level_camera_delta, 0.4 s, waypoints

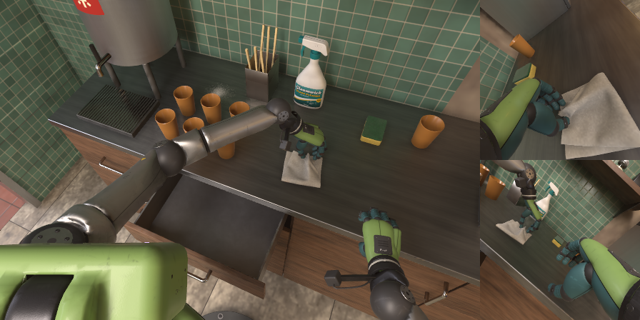R 250 747 286, 9 89 44, 17 -45 88, 49, tips 15 15 125, 22 79 125, 4 79 126, -13 79 122, -28 82 109. L 170 852 589, 1 100 0, -100 1 6, 22, tips 15 -28 125, 21 -65 125, 4 -65 125, -13 -66 122, -27 -68 109. Camera 1771, -5 82 56, 100 7 0

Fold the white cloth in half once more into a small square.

R500500500500500500499t500500500i500500500m500500500r500500500l500499500 L505503500500500502512t501508500i500495500m500496500r500496500l500495500
